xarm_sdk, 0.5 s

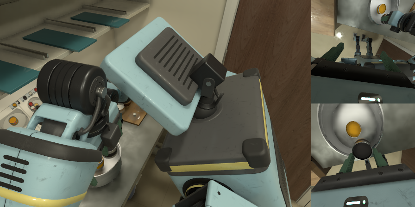R 412 38 989, 0 0 -100, -11 -99 0, 55. L 308 219 1206, 0 -21 -98, -2 -98 21, 110. Base. Camera 129 464 1582, 22 -75 -63, -95 -31 4
right.set_servo_cartesian([412.0, 38.3, 989.4, 179.8, 0.0, -6.4])
right.set_gripper_position(426)
left.set_servo_cartesian([308.4, 218.5, 1205.7, 167.9, -0.5, -1.0])
left.set_gripper_position(850)
base.move(0.0, 0.0, 0.0)

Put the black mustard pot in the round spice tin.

right.set_servo_cartesian([408.8, 60.7, 990.0, 180.0, 0.0, -4.5])
right.set_gripper_position(341)
left.set_servo_cartesian([308.3, 218.1, 1205.9, 167.9, -0.5, -1.0])
base.move(-0.1, -0.1, 0.0)
